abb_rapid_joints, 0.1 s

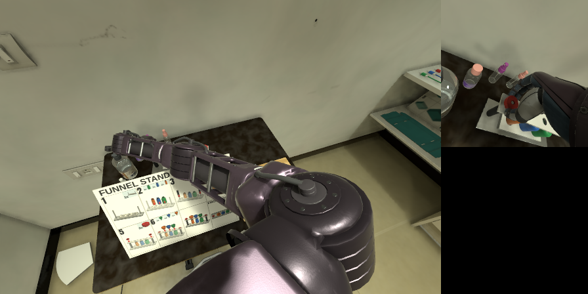R joints 55 3 -55 37 7 -73 86, 643 -123 130, 0 0 -100, 65 -76 0, 22, tips 11 21 104, 20 56 105, 5 56 105, -8 35 48, -18 34 43. Torso joints 778. Base. Head -42 52. Camera 106 -51 741, 45 -41 -79, -68 -74 0
MoveAbsJ [55.4,3.0,-54.7,36.8,6.8,-73.3,85.9], vmax, fine, tool0;
g_MoveTo 22.3;
Set_thumb [10.8,21.0,104.3];
Set_index [19.9,55.7,104.9];
Set_middle [5.4,56.2,104.9];
Set_ring [-8.0,35.0,47.7];
Set_little [-18.0,34.3,43.0];
Set_torso [777.6];
Set_base [0.0,0.0,0.0];
Set_head [-42.5,52.4];

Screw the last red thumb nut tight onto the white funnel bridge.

MoveAbsJ [53.2,7.0,-55.2,44.7,8.2,-71.9,79.8], vmax, fine, tool0;
g_MoveTo 26.5;
Set_thumb [10.8,18.0,104.3];
Set_index [19.9,58.6,104.9];
Set_middle [5.4,59.2,104.9];
Set_ring [-8.0,34.5,48.3];
Set_little [-17.7,34.4,43.0];
Set_base [-0.1,0.0,0.0];
Set_head [-42.4,52.4];
